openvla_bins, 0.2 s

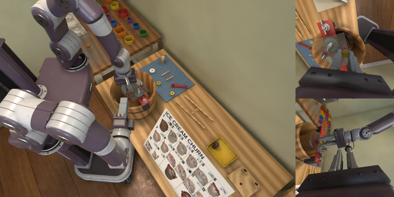R -93 16 806, 4 -86 51, -7 -51 -86, 17. L -94 -48 982, 7 51 86, -99 17 -2, 23. Base. Camera 1078, -8 -51 -86

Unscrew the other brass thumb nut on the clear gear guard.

128 128 128 128 128 128 46 128 128 128 122 88 61 0 128 128 128
